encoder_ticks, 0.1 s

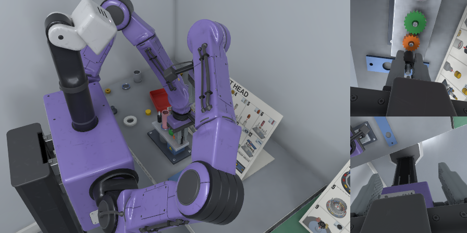R joints 152 37 75 103 9 -129 112, 341 -109 444, 0 0 -100, 0 -100 0, 94. L joints 152 2 28 125 -16 -38 156, 377 97 107, 0 0 -100, 99 16 0, 17. Torso joints 823. Base. Camera 24 -637 1014, 29 65 -70, 91 -41 0
3778,2464,2904,3221,2151,584,3322,94,3774,2065,2370,3471,1863,1611,3824,17,823,0,0,2048

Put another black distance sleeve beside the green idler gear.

3778,2465,2904,3221,2150,584,3321,94,3766,2048,2366,3467,1865,1627,3819,0,823,0,0,2048
